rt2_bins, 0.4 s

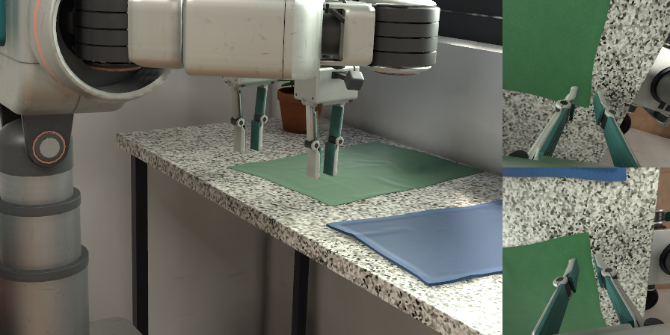R 485 -173 60, 0 0 -100, -99 -12 0, 28. L 458 36 61, 0 0 -100, -99 -12 0, 28. Camera -355 -1319 443, 50 82 -26, 86 -51 3

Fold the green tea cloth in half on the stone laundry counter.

0 129 128 101 128 128 128 206 128 129 101 128 128 128 206
